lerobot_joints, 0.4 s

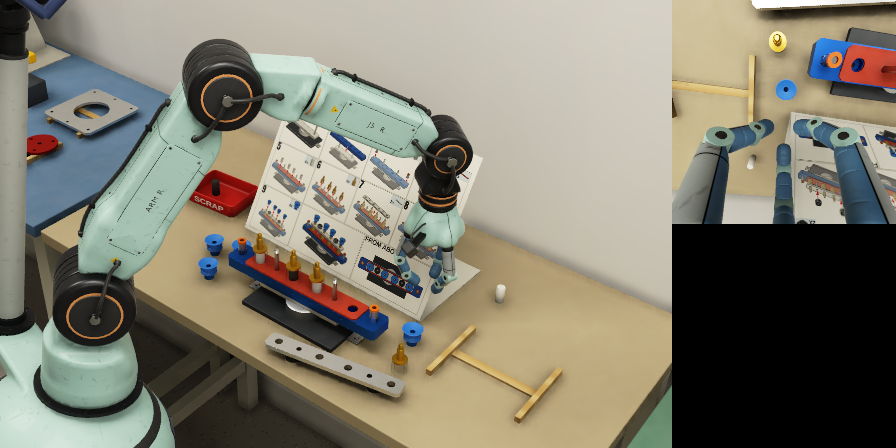R joints 24 18 90 5 63 -109, 453 -194 969, -1 1 -100, 12 99 1, 27, tips 0 -22 146, 18 10 146, -19 10 146. Torso joints 191. Base. Camera -428 -1112 1966, 49 65 -58, 81 -59 2
{"j1.pos": 23.6, "j2.pos": 18.1, "j3.pos": 90.2, "j4.pos": 5.4, "j5.pos": 62.8, "j6.pos": -109.1, "grip.pos": 19, "thumb_x.pos": 0.0, "thumb_y.pos": -21.8, "thumb_z.pos": 146.2, "index_x.pos": 18.2, "index_y.pos": 10.4, "index_z.pos": 146.0, "middle_x.pos": -18.6, "middle_y.pos": 10.5, "middle_z.pos": 146.4, "t1.pos": 191.4, "forward.pos": 0.0, "left.pos": 0.0, "turn_left.pos": 0.0}

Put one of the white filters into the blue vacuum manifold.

{"j1.pos": 23.8, "j2.pos": 34.2, "j3.pos": 67.0, "j4.pos": 4.9, "j5.pos": 69.5, "j6.pos": -113.3, "grip.pos": 19, "thumb_x.pos": 0.0, "thumb_y.pos": -21.9, "thumb_z.pos": 146.2, "index_x.pos": 18.3, "index_y.pos": 10.4, "index_z.pos": 146.0, "middle_x.pos": -18.4, "middle_y.pos": 10.3, "middle_z.pos": 146.4, "t1.pos": 191.4, "forward.pos": 0.1, "left.pos": 0.0, "turn_left.pos": 0.0}
